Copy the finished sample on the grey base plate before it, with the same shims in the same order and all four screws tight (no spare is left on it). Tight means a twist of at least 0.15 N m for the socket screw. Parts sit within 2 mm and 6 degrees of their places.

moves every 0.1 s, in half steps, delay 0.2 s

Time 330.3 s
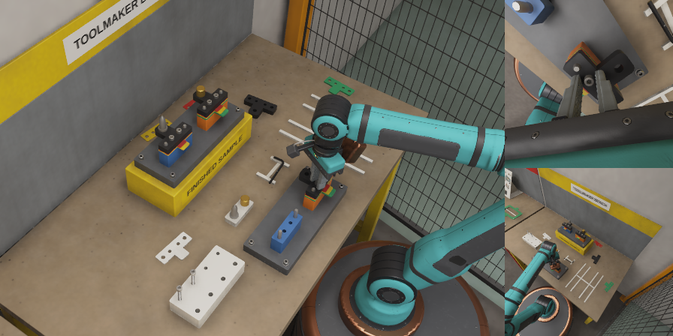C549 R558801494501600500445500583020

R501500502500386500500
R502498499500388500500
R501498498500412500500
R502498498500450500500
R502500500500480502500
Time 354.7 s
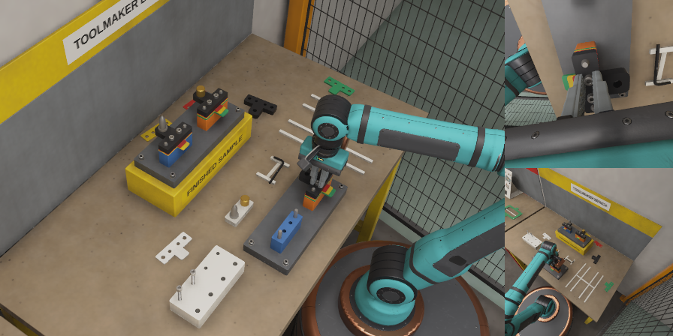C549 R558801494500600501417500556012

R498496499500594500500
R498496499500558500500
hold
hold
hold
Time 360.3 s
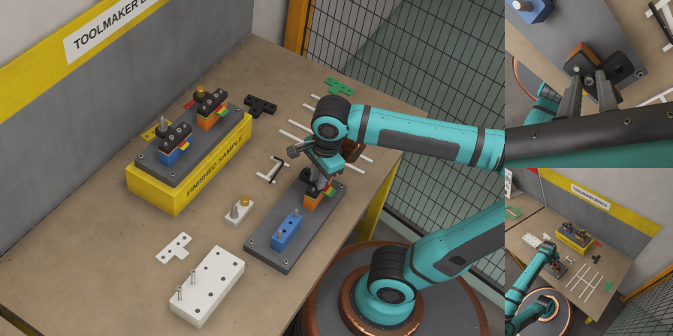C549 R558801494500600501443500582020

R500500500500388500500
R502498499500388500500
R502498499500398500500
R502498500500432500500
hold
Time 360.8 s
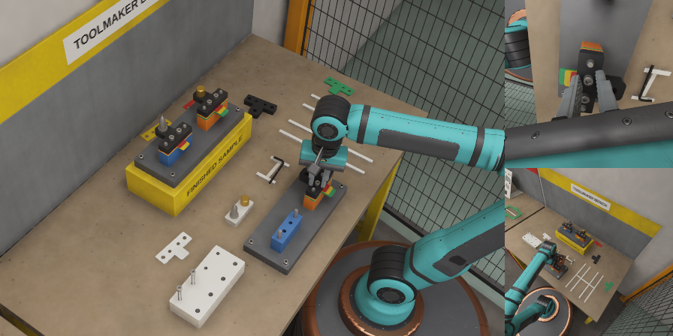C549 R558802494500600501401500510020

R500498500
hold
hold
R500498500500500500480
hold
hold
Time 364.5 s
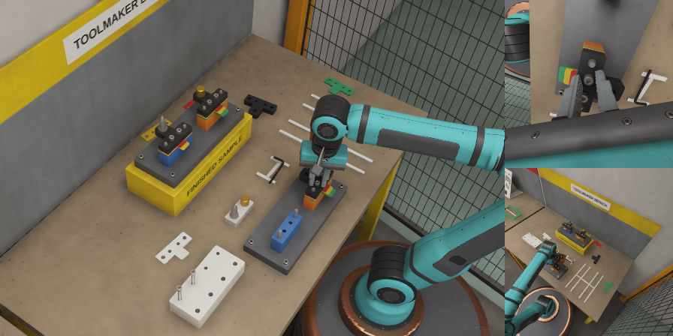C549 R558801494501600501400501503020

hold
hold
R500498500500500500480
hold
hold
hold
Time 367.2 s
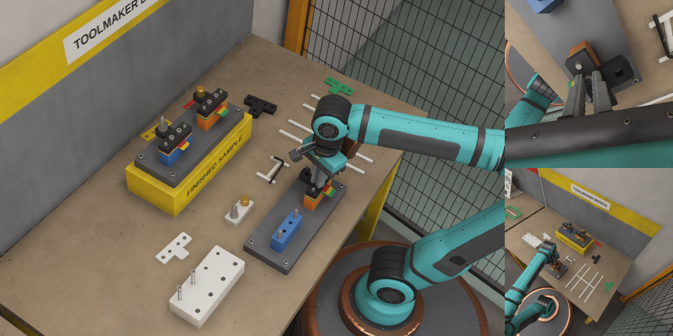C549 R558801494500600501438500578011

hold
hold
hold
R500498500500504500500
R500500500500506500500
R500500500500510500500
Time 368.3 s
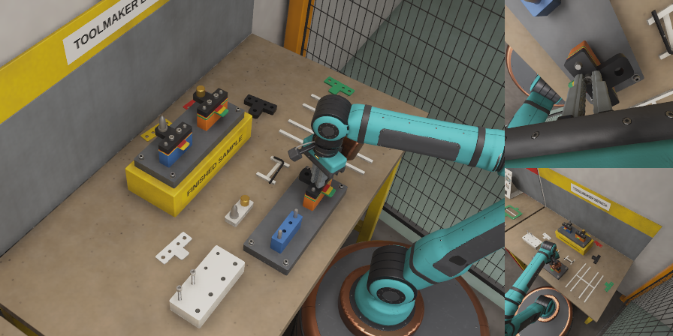C549 R558801494500600501441499581011

hold
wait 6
R503500499500504500500
R503500499500510500500
R501500498500514500500
R501500498500514500500
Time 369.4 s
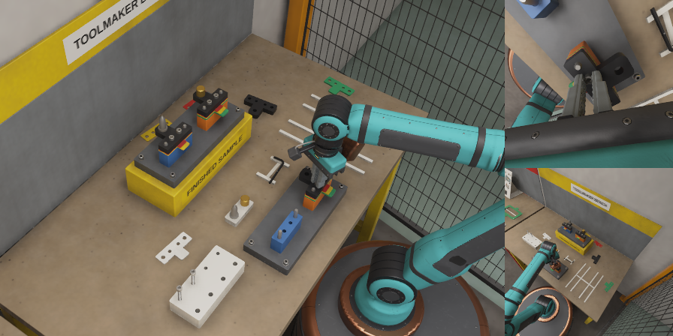C549 R558801494500600501444499583011

R501500498500514500500
R501498498500512500500
R501498498500510500500
hold
hold
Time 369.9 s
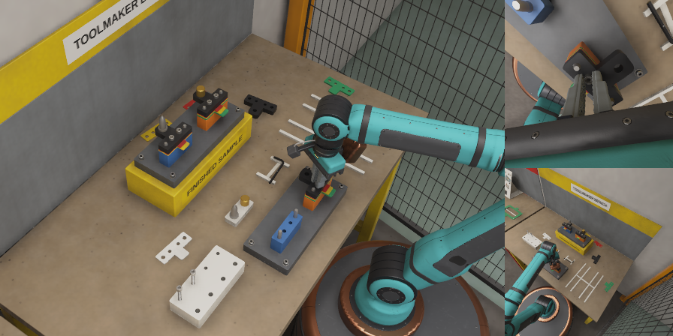C549 R558801494500600501452499588012

hold
hold
R501498498498500499514
R501498498498500499509
hold
hold
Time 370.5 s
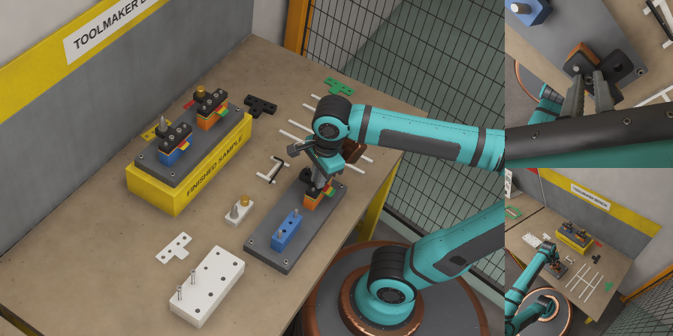C549 R558801494500600501454499589024

R500500500500476500500
R500500500500434500500
R500500500500396500500
R500498500500378500500
R500500500500396500500
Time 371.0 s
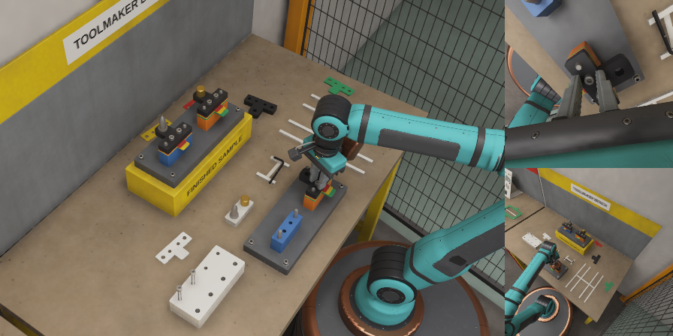C549 R558801493500600500434500575021

R502504499500436500500
R502506499
hold
hold
R500500500
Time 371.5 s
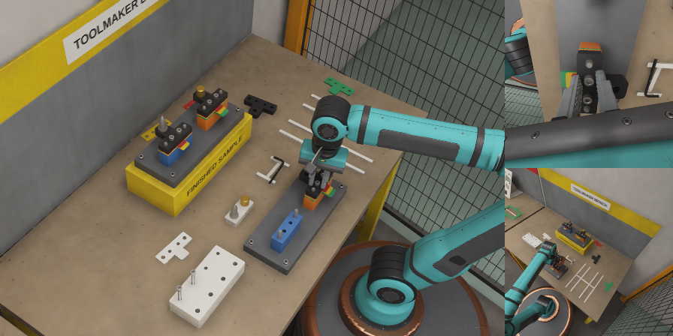C549 R558802493500600500404500528021

hold
hold
R500500500500500500480
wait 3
R500500500500504500500
R502500499500508500500
R502500499500510500500
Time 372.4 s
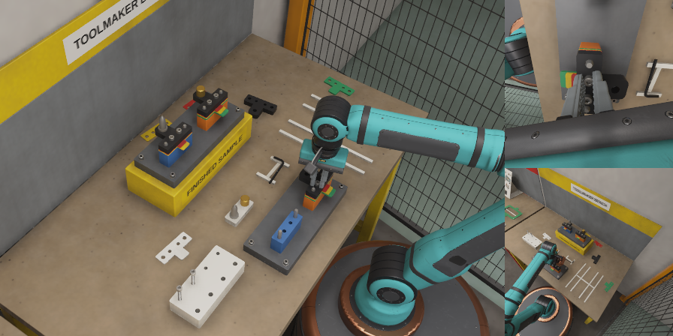C549 R558802494500600500404500528012

R501500502500512500500
R501500502500514500500
R501500502500514500500
R501500502502514499500
R501500502502514499500
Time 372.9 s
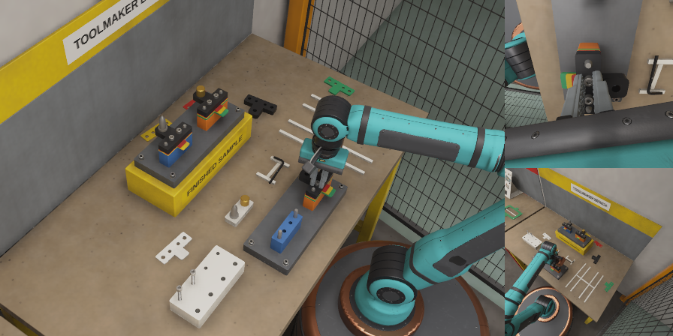C549 R558802494500600500406500535013

R501500502500512500500
hold
hold
hold
hold
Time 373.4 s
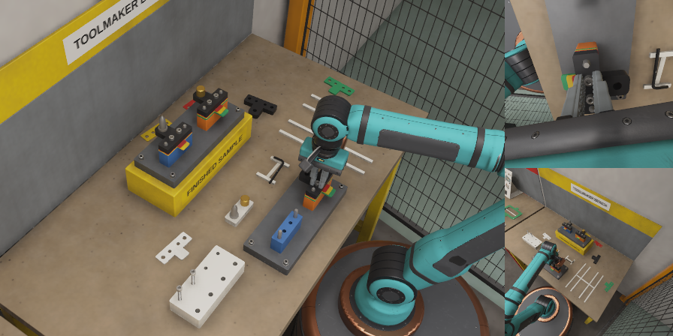C549 R558802494500600500410500543012

hold
R501498502502508499500
R501498502502516499500
R500498500500520500500
R500498500500522500500
R500498500500522500500
R500500500500522500500
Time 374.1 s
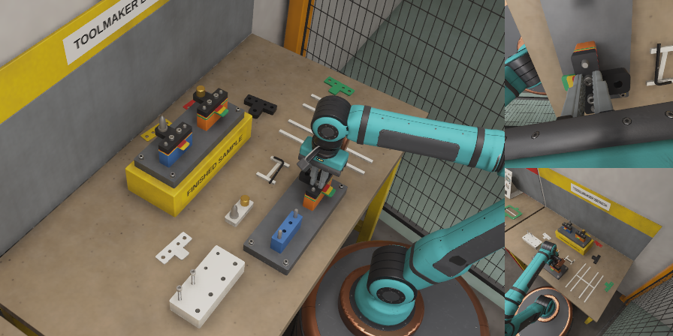C549 R558802494500600501413500550012

R499500498500522500500
R499500498501524502500
R499500498501524502500
R499500498500524500500
R500500500500522500500
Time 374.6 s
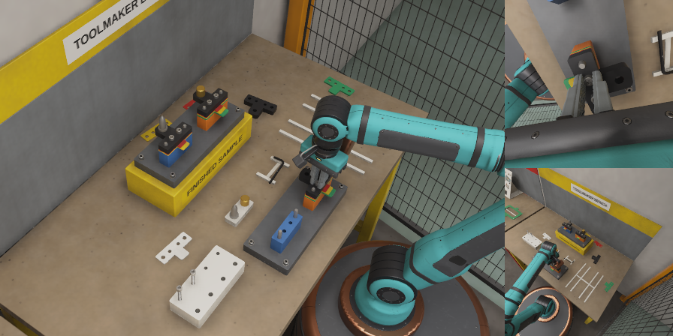C549 R558802494500600501423500564012

R500500500500520500500
R500500500500514500500
R501500499500508500500
hold
hold
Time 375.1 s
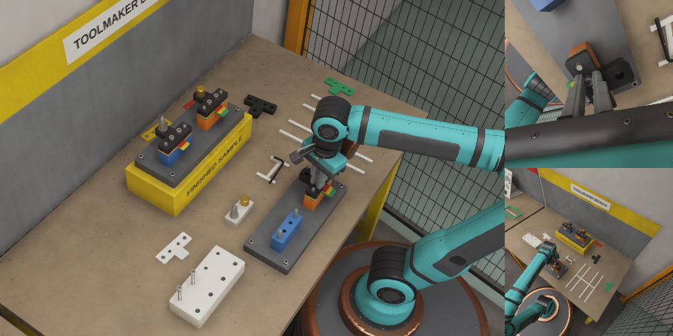C549 R558802494500600501434500575012

hold
R501500498500510500500
R501500498500518500500
R501500498500524500500
R501498498500526500500
R501498498500520500500
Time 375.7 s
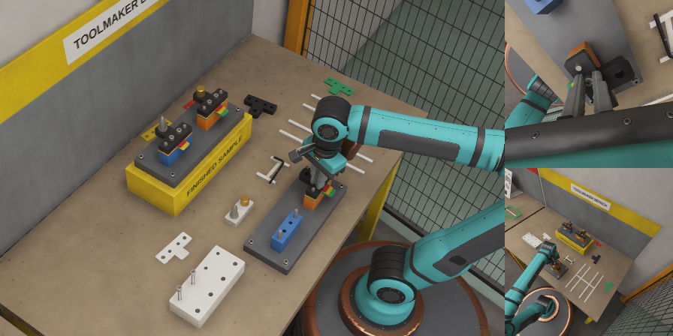C549 R558802494500600501439499579012

R501498498500516500500
R501498498500510500500
R503498499500510500500
R503498499500510500500
R501498498500510500500
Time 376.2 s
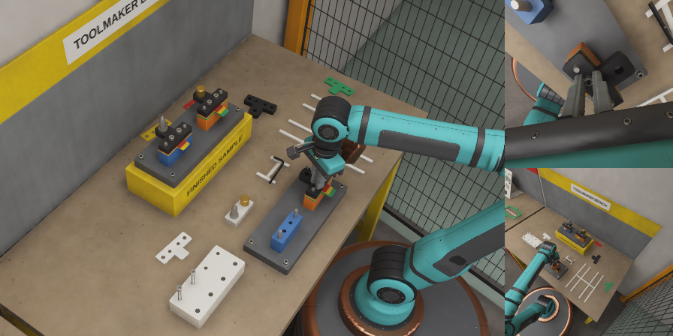C549 R558802494500600501451499587012

R501498498498514499500
R501498498498520499500
R501498498500524500500
R503498499500524500500
R503498499500518500500
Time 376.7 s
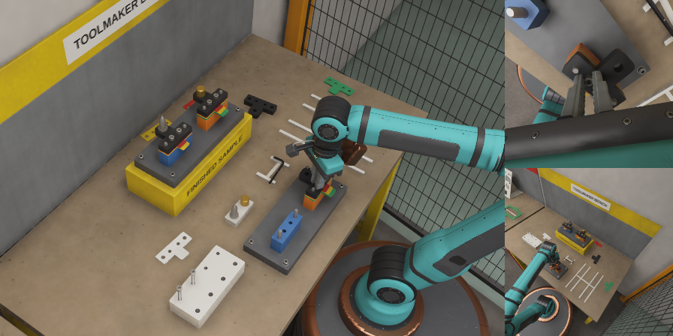C549 R558802494500600501459500591012

hold
hold
hold
R503498499500500500515
R503498499500500500508
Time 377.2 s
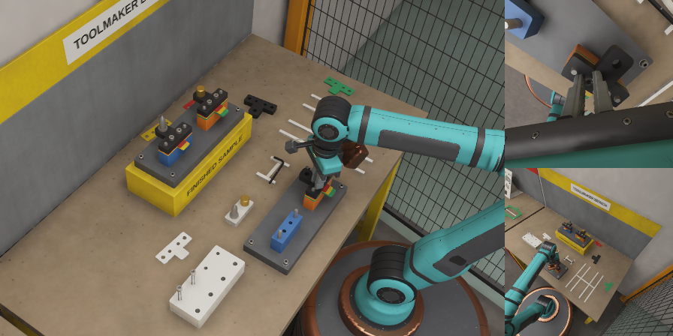C549 R558802494500600501470499595012

hold
hold
hold
R498496499500496500500
R497492501500492500500
R500486500500484500500
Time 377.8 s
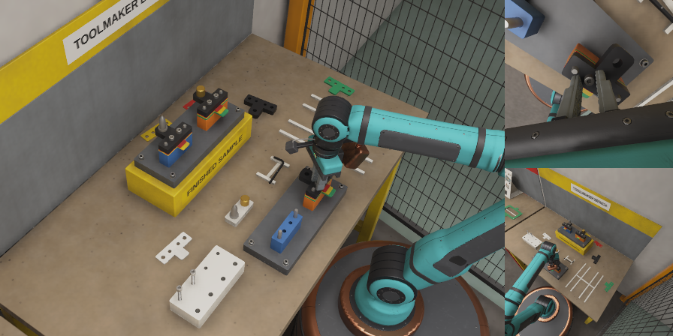C549 R558802494500600501470499595020

R502482501500478500500
R504482501500470500500
R505486504500464500500
R506492505500458500500
R505494507500456500500
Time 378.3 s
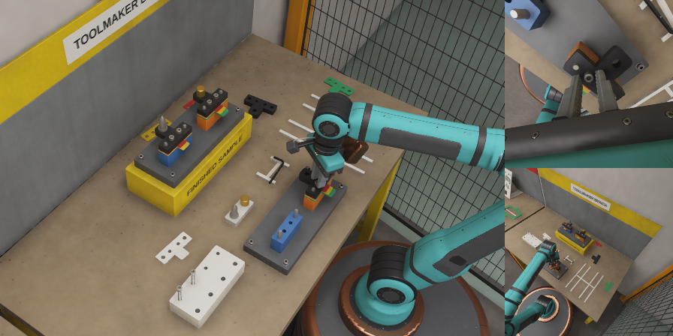C549 R558799494500600501458499591020

R506498509500454500500
R506500509500454500500
R506500508500454500500
R506498508500454500500
R507498507500454500500
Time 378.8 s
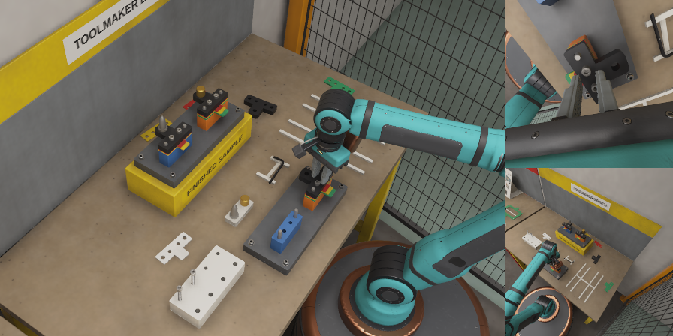C549 R559798495500600501430500571020

R507500510500454500500
R508500509502454499500
R508500510502454499500
R506498508500454500500
R507500506500454500500
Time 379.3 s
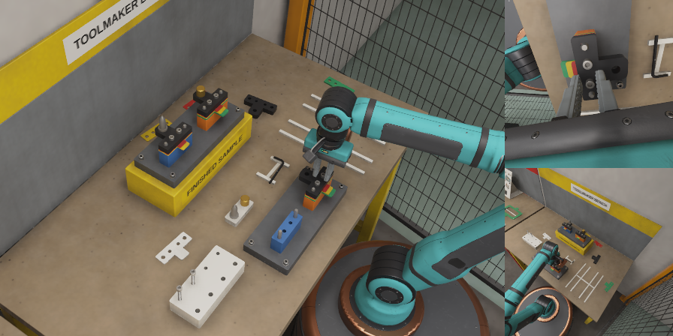C549 R560799497500600500409500542020

R506500507500458500500
R505500505500462500500
R503500506500466500500
R502500504500470500500
R502502502500476500500
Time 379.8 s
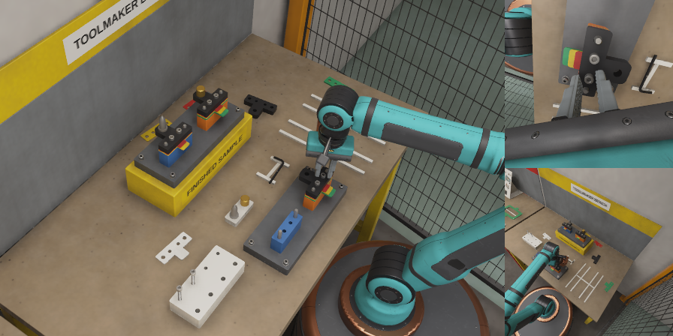C549 R562799499500600501400500510020

R500502500500482500500
R500500500500486500500
hold
R500498500500496500500
hold
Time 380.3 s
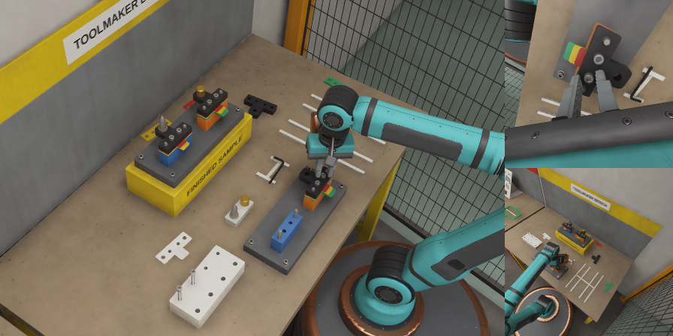C549 R562799500500600500400500491020

hold
R502500500
R502502502
R504504504
R502506502
R502508500
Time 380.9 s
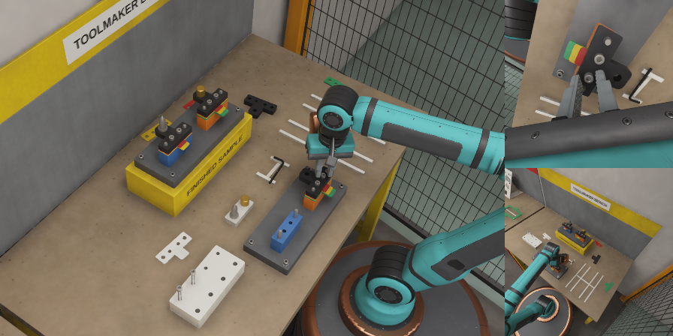C549 R562799500500600500401500490020

R502508500
R502508500
R500504500
hold
hold
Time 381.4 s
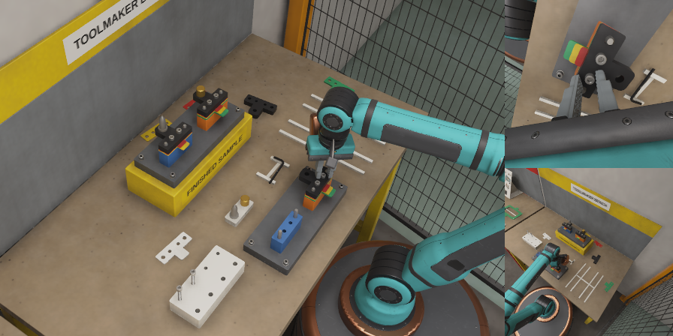C549 R562801500500600500401500490020

hold
R500500500500500502480
hold
hold
hold
R502498500500520500500
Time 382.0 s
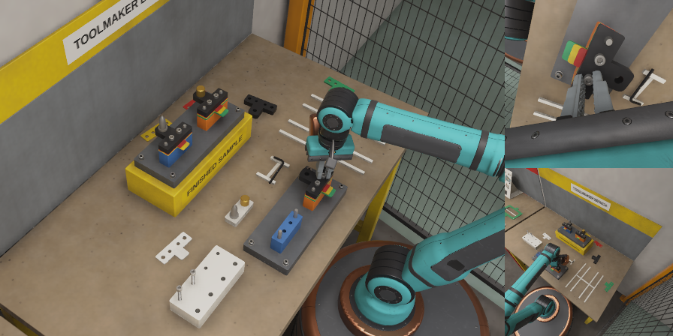C549 R562802500499600500401500490013

R502500500500558500500
R502500500500590500500
R502500500500608498500
R502500500500612498500
R500500500499612498500
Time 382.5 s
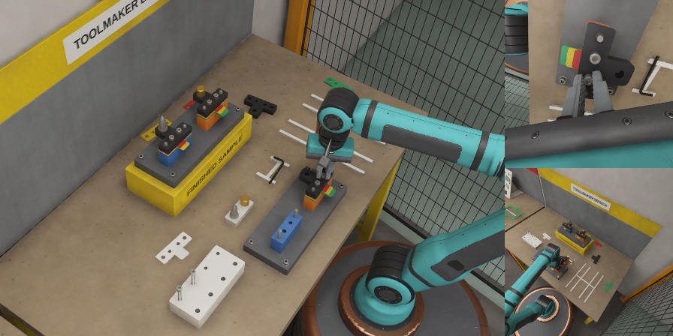C549 R562802500499600500402499518012

R500500500500612500500
R500500500500612500500
R500500500500592500500
R500500500500556500500
hold
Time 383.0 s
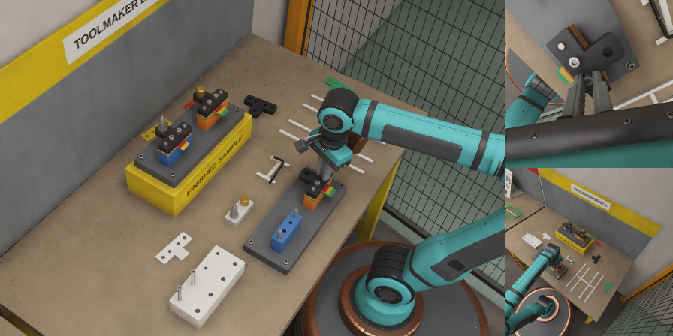C549 R562802500500600501450499587012

hold
hold
hold
R499500502500500500514
R499500502500500500508
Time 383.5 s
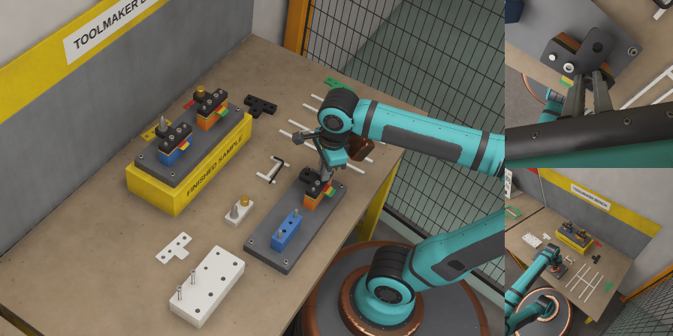C549 R562802500500600501473499596012

hold
hold
R501498498500478500500
R501498498500442500500
R501498498500408500500
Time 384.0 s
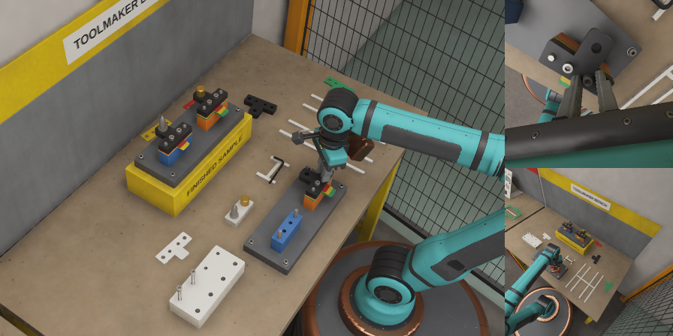C549 R562802500500600501472500596020

R500498500500392500500
R500498500500388500500
R500498500500388500500
R500498500500388500500
R502498499500386500500
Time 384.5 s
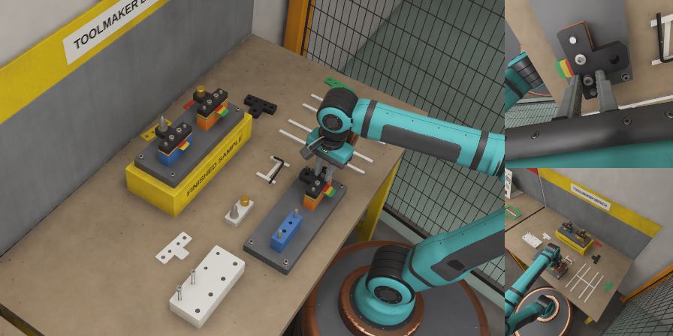C549 R562802500500600500416500554020

R502500499500408500500
R502500500500444500500
hold
hold
R500498500
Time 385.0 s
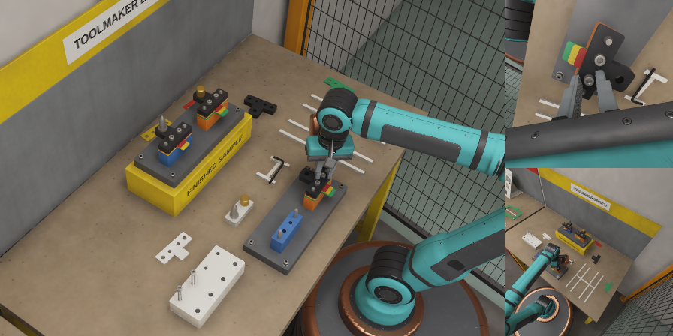C549 R562802500500600500401500490020

hold
R500498500500500500480
hold
hold
hold
R502498500502522500500
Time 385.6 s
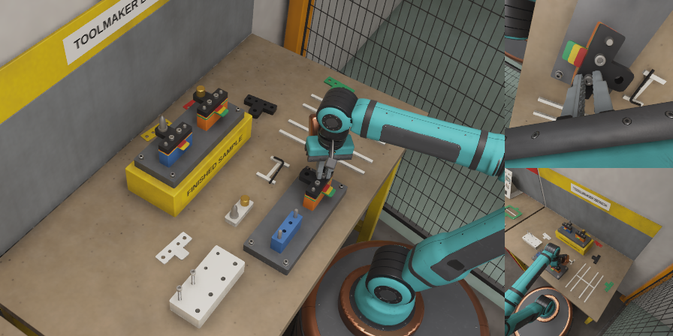C549 R562802500500600500401500489012

R502498500502558500500
R502498500500592500500
R500498500500608500500
R500498500500612500500
R500498500500612500500
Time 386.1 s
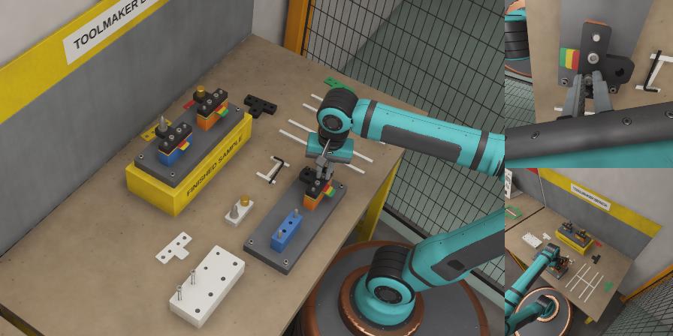C549 R562802500500600501403500526012

R500500500500612500500
R500500500500612500500
R500500500500592500500
R499500502500556500500
hold
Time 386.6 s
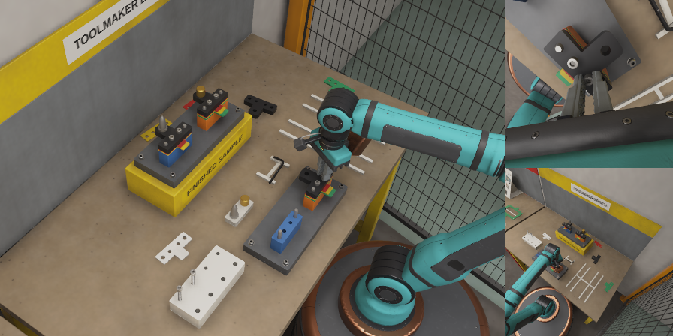C549 R562802500500600500457500590012

hold
hold
hold
R500498500500500500500
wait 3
R500498500500500500515
R500498500500500500508
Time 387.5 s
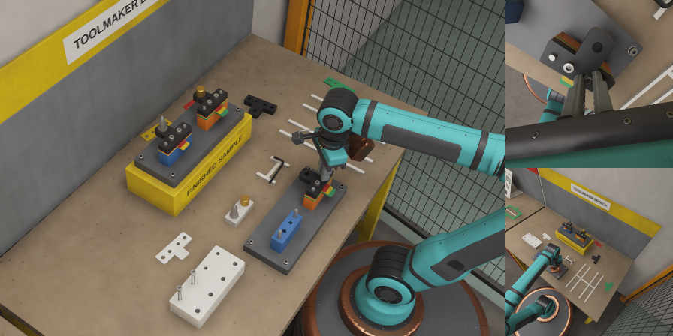C549 R562802500501600500473500596012

hold
R500500500
R500500500500484500500
R499500502502448501500
R501498502502414501500
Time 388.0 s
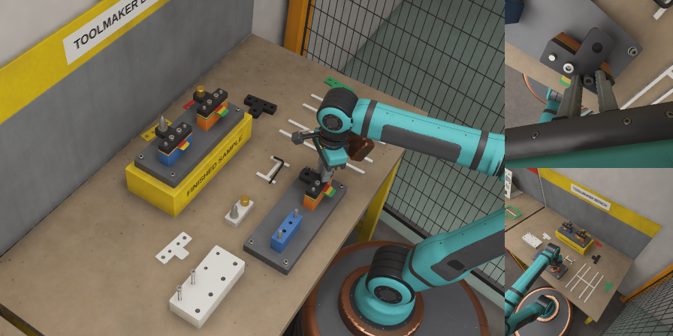C549 R562802500501600500473500596020

R502498501500394500500
R503498499500388500500
R500498500500386500500
R500498500500386500500
R500500500500388500500
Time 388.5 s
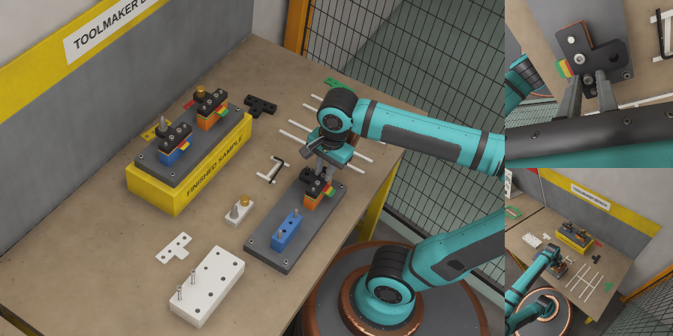C549 R562802500500600501418500557020

R499500498500402500500
R500498498500438500500
R500498500500472500500
hold
hold
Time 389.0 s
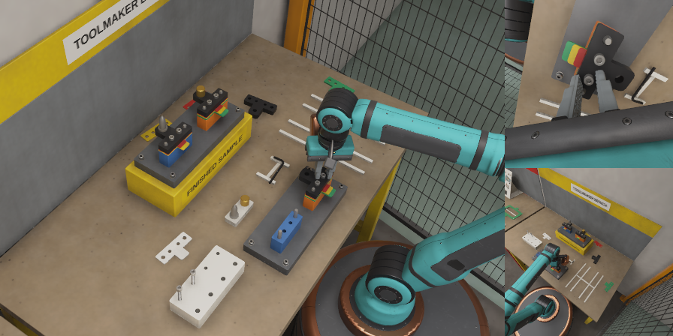C549 R562802500500600501400500490020

hold
R500498500500500500480
hold
hold
hold
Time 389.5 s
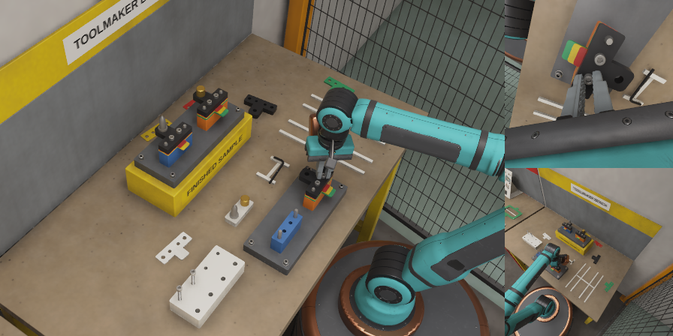C549 R562802500500600501401500489012

R500498500500516500500
R500498500500550500500
R502498498500584500500
R502498498500606500500
R502498498500612500500
R501500497500612500500
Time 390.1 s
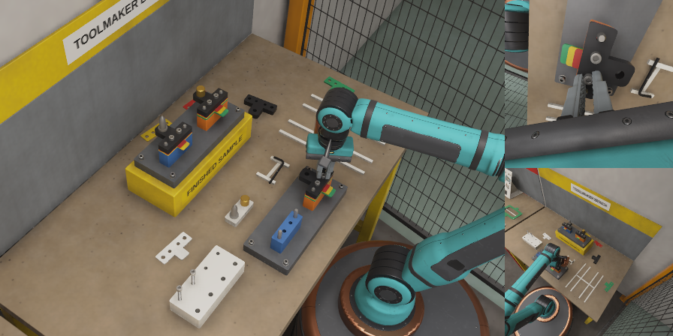C549 R562802500500600501401500514012

R500500500500612500500
R500498500500612500500
R500498500500598500500
R499498502500564500500
hold
